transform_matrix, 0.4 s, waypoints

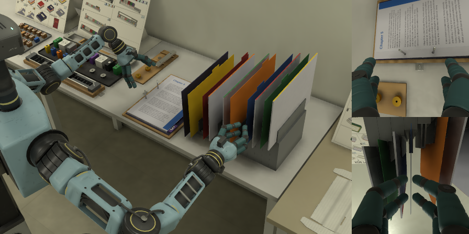R 616 -347 211, 97 24 0, -24 97 1, 6, tips 19 -12 131, 19 11 131, -19 11 131, -19 -12 131. L 635 259 96, 32 -44 -84, -94 -23 -24, 112, tips 19 66 131, 19 -66 131, -19 -66 131, -19 66 131. Base. Camera -123 -1065 1211, 42 61 -67, 79 -62 -7
right matrix: -0.002 -0.240 0.971 0.616 0.006 0.971 0.240 -0.347 -1.000 0.006 -0.001 0.211; gripper: 0.006; thumb: 0.019 -0.012 0.131; index: 0.019 0.011 0.131; middle: -0.019 0.011 0.131; ring: -0.019 -0.012 0.131
left matrix: 0.089 -0.942 0.323 0.635 -0.866 -0.233 -0.442 0.259 0.491 -0.241 -0.837 0.096; gripper: 0.112; thumb: 0.019 0.066 0.131; index: 0.019 -0.066 0.131; middle: -0.019 -0.066 0.131; ring: -0.019 0.066 0.131
base: 0.000 0.000 0.000

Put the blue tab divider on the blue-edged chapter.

right matrix: 0.002 -0.237 0.971 0.654 0.006 0.971 0.237 -0.338 -1.000 0.006 0.003 0.211; thumb: 0.019 -0.011 0.131
